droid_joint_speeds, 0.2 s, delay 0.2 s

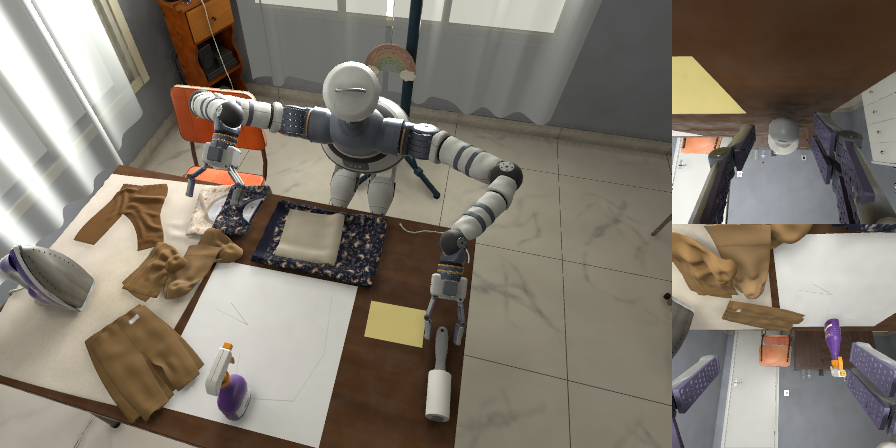R joints 169 60 83 111 -100 -77 52, 538 -270 223, 82 0 -58, 0 100 0, 120. L joints 146 62 67 95 -127 -43 58, 662 369 34, 84 7 -53, -8 100 1, 60. Torso joints 242. Camera 1167 271 1064, -59 -19 -78, -27 96 -3

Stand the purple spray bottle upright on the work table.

[0.00, 0.00, 0.00, 0.00, 0.00, 0.00, 0.00, 0.00, 0.00, 0.00, 0.00, 0.00, 0.00, 0.00, 0.00, 0.84, 0.000]
